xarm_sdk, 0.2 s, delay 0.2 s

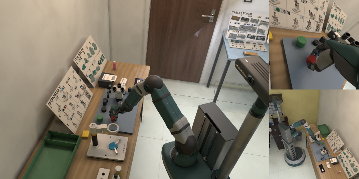R 304 -517 62, 17 3 -98, 17 -99 0, 29, tips 15 24 124, 23 69 125, 6 68 125. Base. Camera 571 571 1321, -27 -70 -66, -94 33 4
arm.set_servo_cartesian([304.0, -517.5, 62.0, -180.0, -10.0, 9.8])
arm.set_gripper_position(258)
arm.move_thumb(15.2, 24.3, 123.9)
arm.move_index(23.4, 68.6, 125.5)
arm.move_middle(6.4, 68.3, 124.9)
base.move(0.0, 0.0, 0.0)

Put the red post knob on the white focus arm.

arm.set_servo_cartesian([309.9, -511.5, 100.2, -180.0, -10.0, 10.8])
arm.set_gripper_position(125)
arm.move_thumb(16.2, 36.0, 121.2)
arm.move_index(22.5, 61.6, 124.0)
arm.move_middle(6.2, 63.2, 123.6)
base.move(-0.1, 0.0, 0.0)
